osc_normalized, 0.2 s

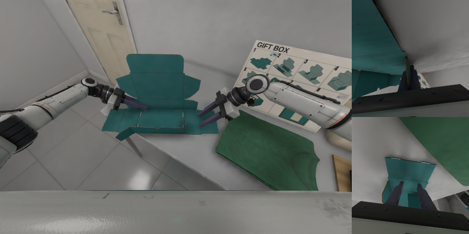R 461 -123 32, 2 57 -82, -100 3 0, 48. L 552 162 19, -2 -87 -50, 100 -3 0, 3. Base. Head 0 54. Camera 142 0 495, 58 0 -81, 0 -100 0

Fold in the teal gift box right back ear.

[0.278, -0.078, -0.003, -0.011, 0.002, 0.002, 0.30, 0.000, 0.000, 0.000, 0.000, 0.000, 0.000, 0.95, 0.000, 0.000, 0.000, 0.000, 0.000]
